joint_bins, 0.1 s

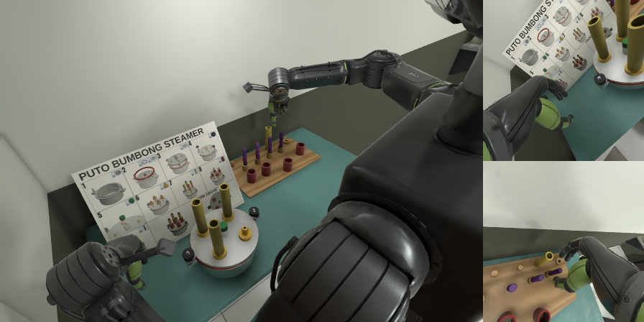R joints 90 41 -95 89 53 -90 98, 585 -283 994, -1 -1 -100, 66 -75 0, 43, tips 15 17 125, 24 76 126, 6 75 125, -10 40 66, -22 39 59. L joints 9 25 33 126 50 -112 -22, 369 368 973, 0 0 -100, -93 36 0, 41, tips 15 -19 124, 23 -75 125, 6 -75 125, -10 -40 66, -22 -39 60. Torso joints 459. Base. Camera 11 356 1470, 61 -49 -62, -66 -75 -6

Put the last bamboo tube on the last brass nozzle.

129 125 124 119 129 134 125 116 128 128 128 128 128 128 128 128 128 128 128 128 128 128 128 128 128 128 128 128 128 128 108 128 128 128 128 128 128 128 128 128 128 128 128 128 128 128 128 128 128 128
